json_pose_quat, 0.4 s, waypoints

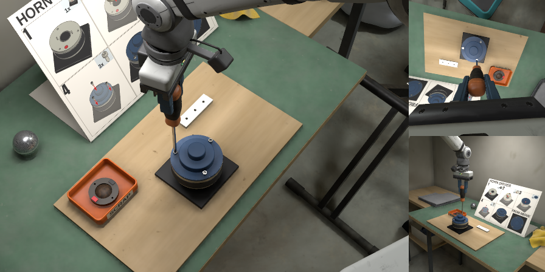R 522 288 249, 0 0 -100, -66 75 0, 29. Camera 0 494 1014, 48 -24 -84, -45 -89 1
{"arm": {"position": [0.522, 0.288, 0.249], "rotation": [0.001, -0.352, 0.936, 0.001], "gripper": 0.029}}

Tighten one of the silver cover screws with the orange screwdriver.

{"arm": {"position": [0.523, 0.286, 0.246], "rotation": [0.000, 0.137, 0.991, 0.002], "gripper": 0.000}}
